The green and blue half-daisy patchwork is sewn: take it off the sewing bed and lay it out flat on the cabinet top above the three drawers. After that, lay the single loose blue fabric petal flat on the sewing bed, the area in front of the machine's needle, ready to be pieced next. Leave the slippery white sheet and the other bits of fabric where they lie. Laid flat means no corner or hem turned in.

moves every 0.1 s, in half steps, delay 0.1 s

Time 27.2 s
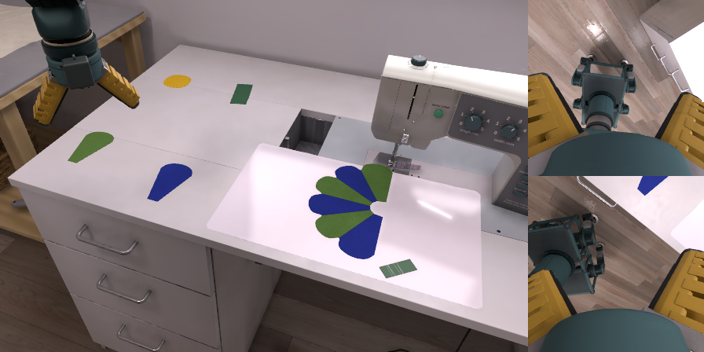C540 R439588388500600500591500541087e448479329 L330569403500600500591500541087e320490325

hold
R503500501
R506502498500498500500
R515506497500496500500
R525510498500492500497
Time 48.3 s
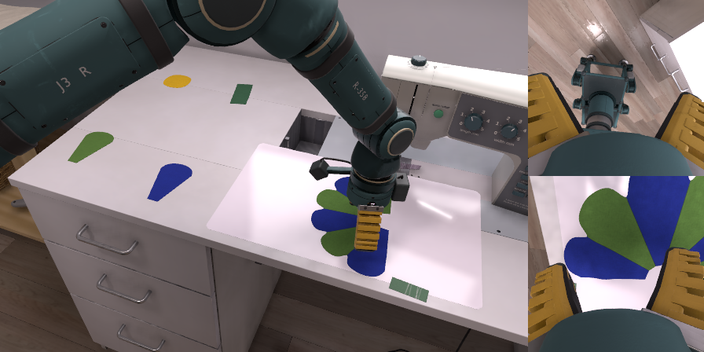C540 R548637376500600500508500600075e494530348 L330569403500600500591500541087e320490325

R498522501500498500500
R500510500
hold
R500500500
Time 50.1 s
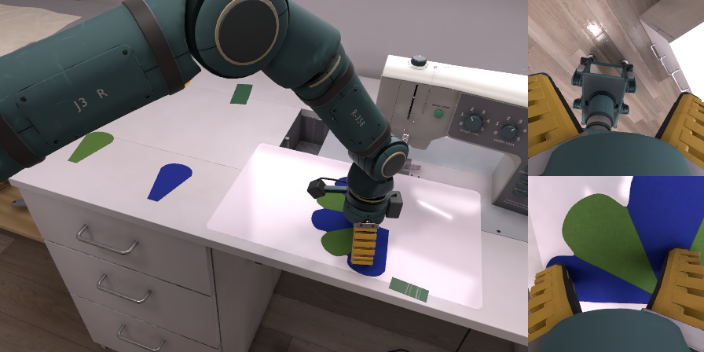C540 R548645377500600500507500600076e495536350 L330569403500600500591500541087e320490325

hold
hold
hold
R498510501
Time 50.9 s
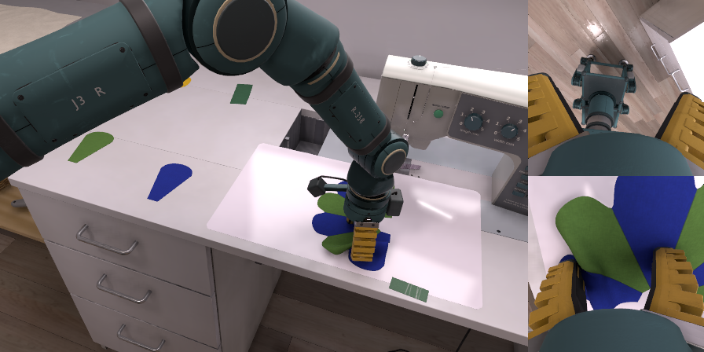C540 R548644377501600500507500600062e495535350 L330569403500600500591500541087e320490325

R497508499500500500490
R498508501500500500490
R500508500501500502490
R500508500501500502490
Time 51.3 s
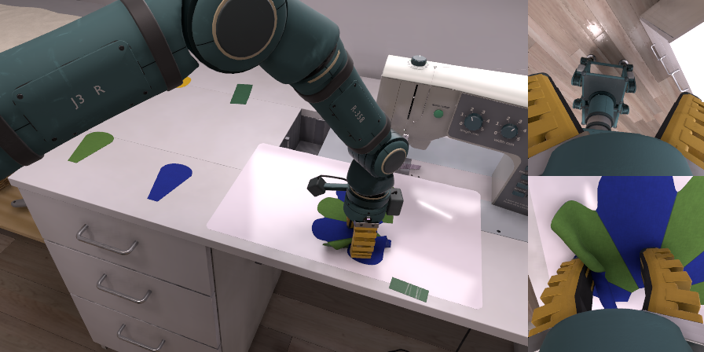C540 R548644377500600500507500600042e495535349 L330569403500600500591500541087e320490325

R498508501500500500490
R498508501500500500490
R498508501500500500490
hold
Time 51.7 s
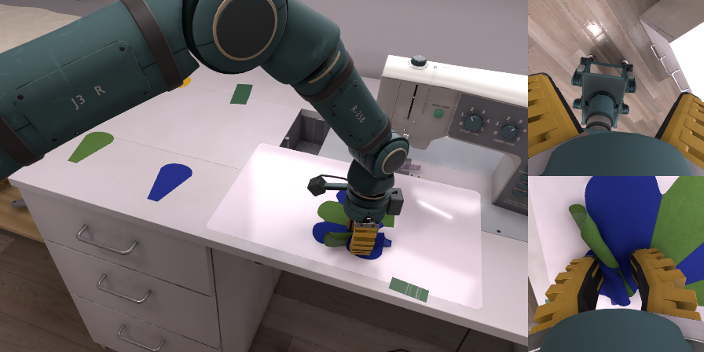C540 R548644377500600500507500600029e495535349 L330569403500600500591500541087e320490325

hold
R499506498500500500490
hold
hold
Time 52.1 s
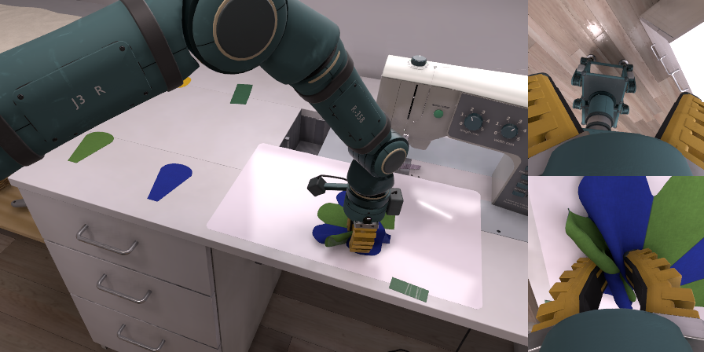C540 R548644377501600500507500600014e495535349 L330569403500600500591500541087e320490325

hold
R500506500501500502493
R500506500499500503492
hold
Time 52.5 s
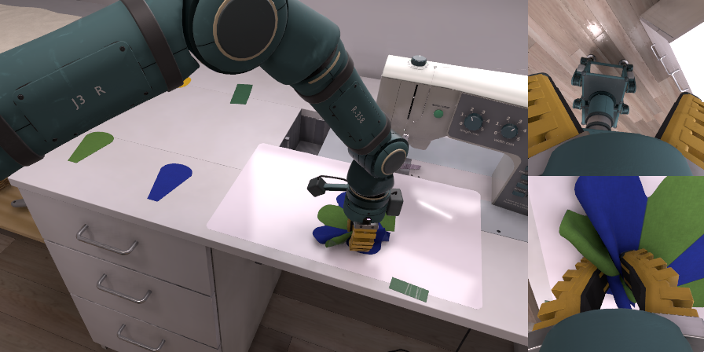C540 R548644377500600501507499600006e495535349 L330569403500600500591500541087e320490325

R499504498500500500500
R499504498
hold
hold
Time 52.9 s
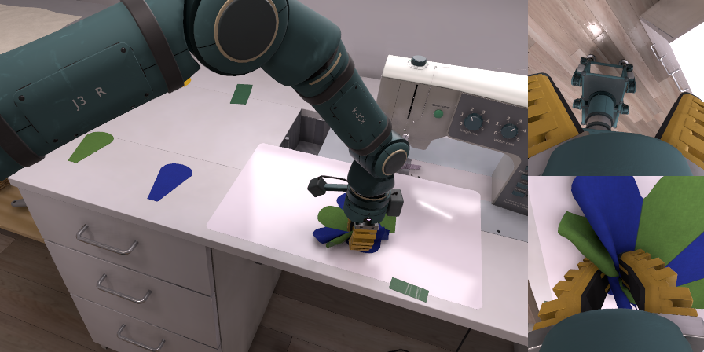C540 R548644377500600500507500600005e495535349 L330569403500600500591500541087e320490325

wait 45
R500502500
hold
R498500501
R497498502
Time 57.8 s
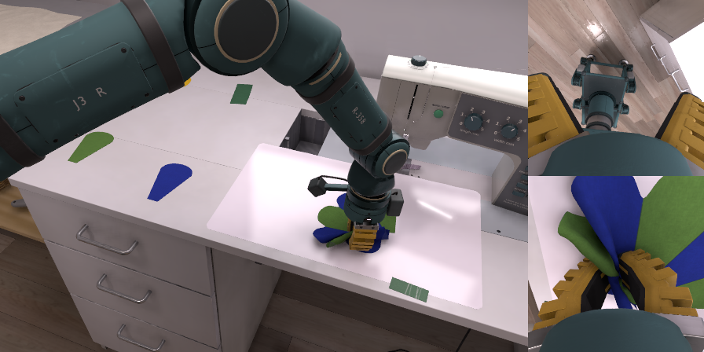C540 R548644377500600500507500600005e495535349 L330569403500600500591500541087e320490325

R498494504500502500500
R498492504
R496490505500504500500
R493490507500504500500
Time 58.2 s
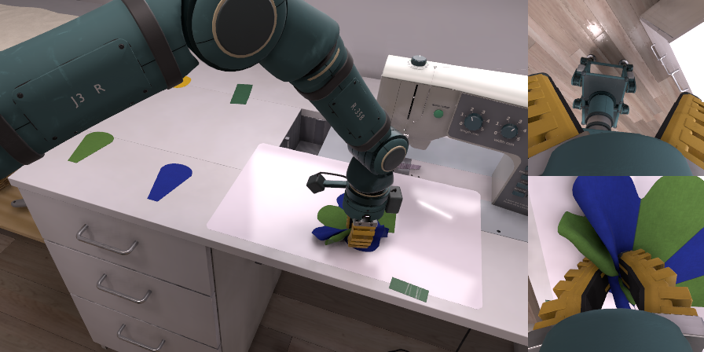C540 R547643378500600500508500600006e495534350 L330569403500600500591500541087e320490325

R492490510500506500500
R490490511500508500500
R489490512500510500500
R487490513500512500500
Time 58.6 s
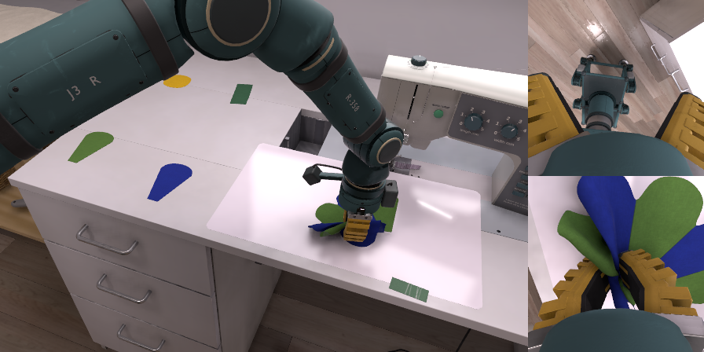C540 R545640380500600500514500599006e493532351 L330569403500600500591500541087e320490325

R485490517500516500500
R485490517500518500500
R482490519500518500500
R482490519500520500500
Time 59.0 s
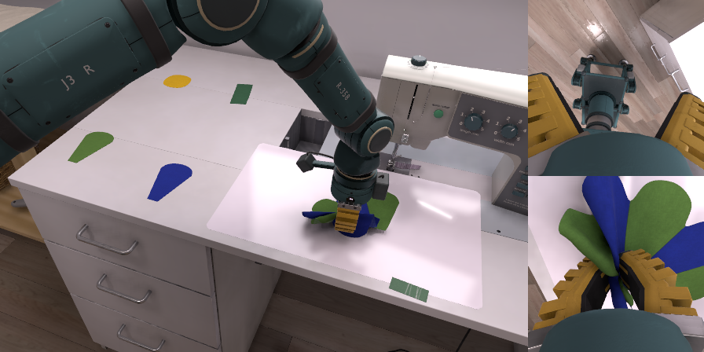C540 R542639383500600501525500597006e491530353 L330569403500600500591500541087e320490325

R481492522498522501500
R479494523498524501500
R479494526500526500500
R479494526500526500500
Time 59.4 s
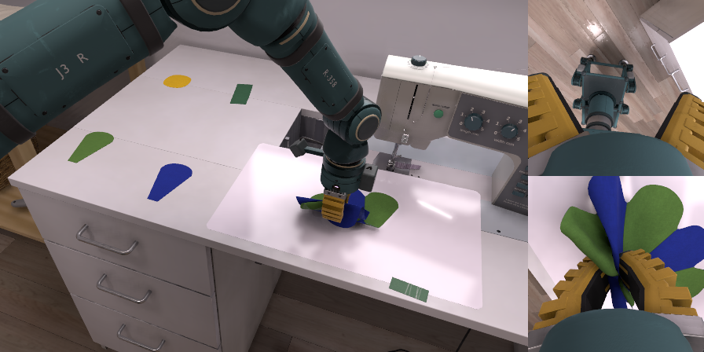C540 R538637388500600500542500591006e488528357 L330569403500600500591500541087e320490325

R481496526500524500500
R481498526500524500500
R482498524500524500500
R483498521500522500500
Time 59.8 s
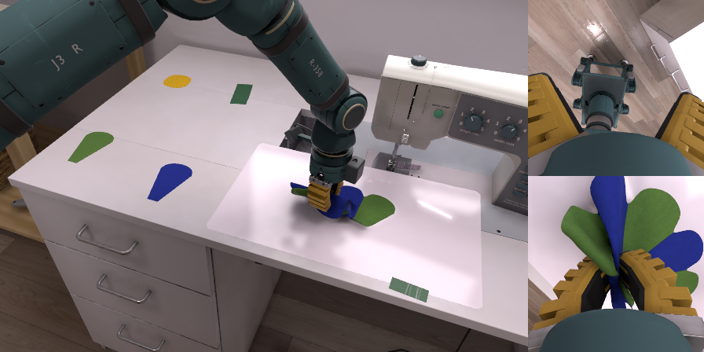C540 R534636394500600500558500581006e484527361 L330569403500600500591500541087e320490325

R486498519500518500500
R488500515500514500500
R492500510500510500500
R494498506500506500500
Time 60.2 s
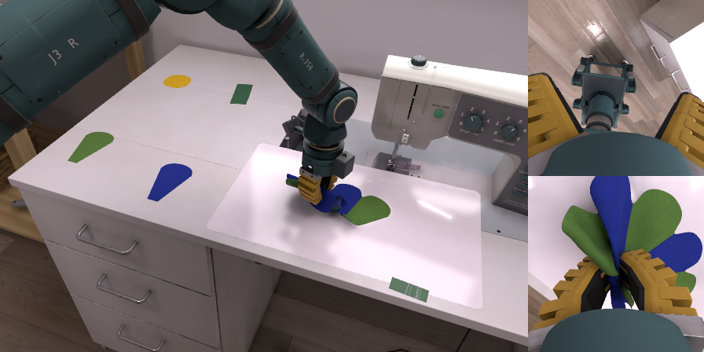C540 R531636398500600500568500573006e482527364 L330569403500600500591500541087e320490325

R498498504
hold
R500500500
hold
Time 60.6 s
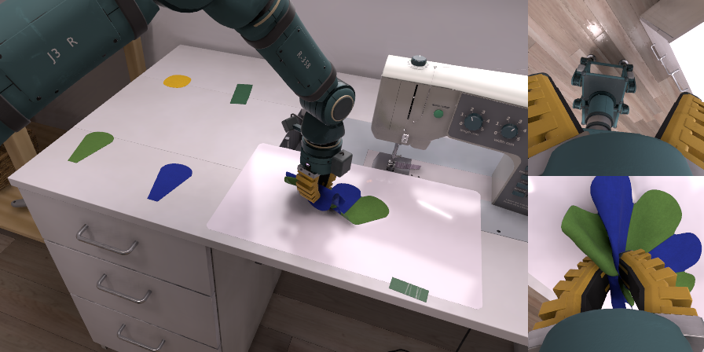C540 R530635398500600500569500572006e481527364 L330569403500600500591500541087e320490325

hold
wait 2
R500500500500502500500
R498498501500504500500
R493498504500506500500
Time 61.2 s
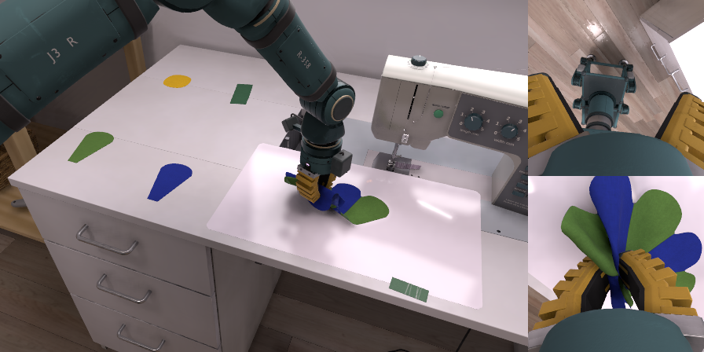C540 R530635398500600500570500571006e481526364 L330569403500600500591500541087e320490325

R492500505500506500500
R488500508500508500500
R487498509500510500500
R483496511500514500500
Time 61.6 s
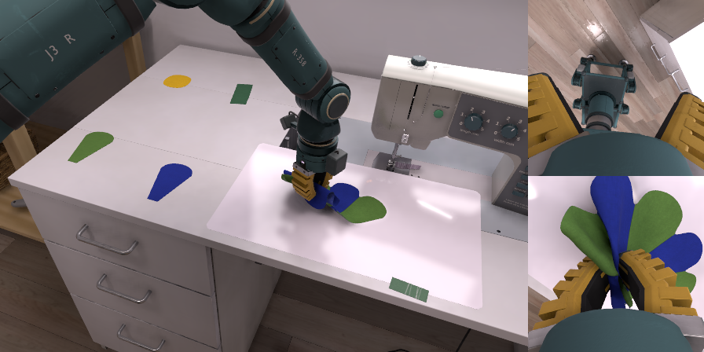C540 R528635400500600500574500567006e479526365 L330569403500600500591500541087e320490325

R482496512500516500500
R479496516500516500500e480496518
R480496518500518500500
R479498519500518500500
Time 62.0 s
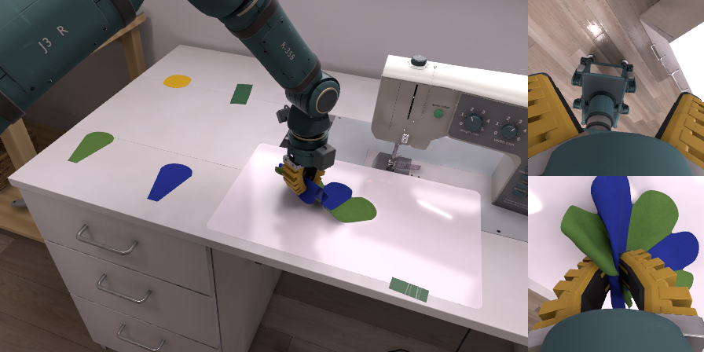C540 R524634403500600500581500558006e477525368 L330569403500600500591500541087e320490325

R477498520500520500500
R477498523500522500500
R476498525500522500500
R476498525500522500500
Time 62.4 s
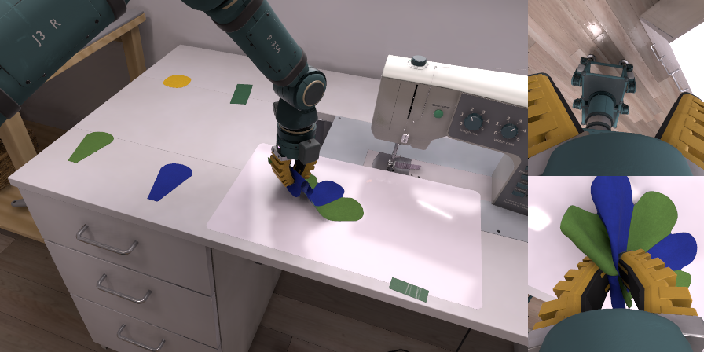C540 R518634408500600500590500543006e472524372 L330569403500600500591500541087e320490325

R477498527500522500500
R474496529500522500500
R473494532500524500500
R473496532500524500500
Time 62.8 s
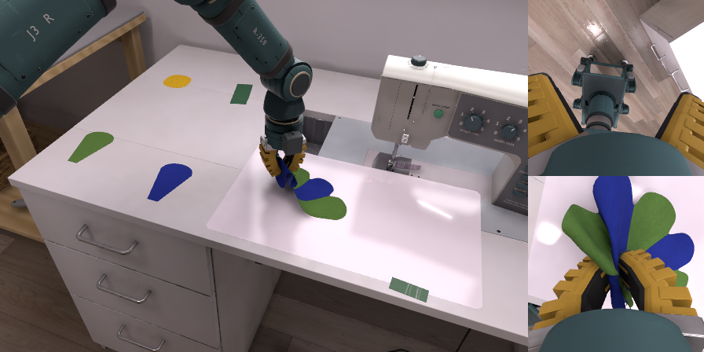C540 R513633415500600500596500527006e467524376 L330569403500600500591500541087e320490325

R476498533498524501500
R475498535500522500500
R475500538500520500500
R471500540500520500500
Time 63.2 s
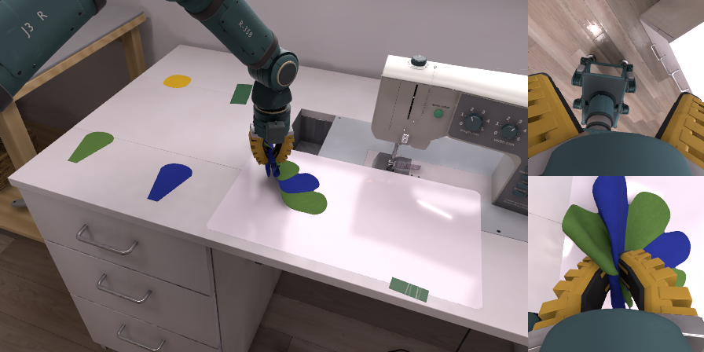C540 R508632421500600500599500512006e463525379 L330569403500600500591500541087e320490325

R474498541500520500500
R473500539500520500500
R473500539500518500500
R473500539500516500500
